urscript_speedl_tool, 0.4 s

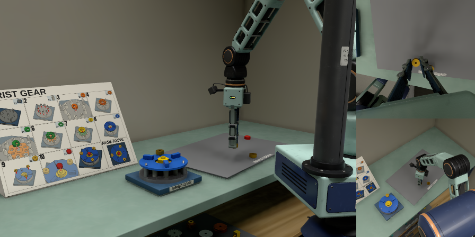R 186 310 1184, 0 100 0, 30 0 96, 24. Base. Camera 386, 0 19 98, 100 0 0

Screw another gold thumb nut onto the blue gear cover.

speedl(in_tool([0.071, -0.100, -0.076, -0.02, 0.00, -1.26]), a=5)
rq_move(218)
set_base([0.000, 0.000, 0.000])
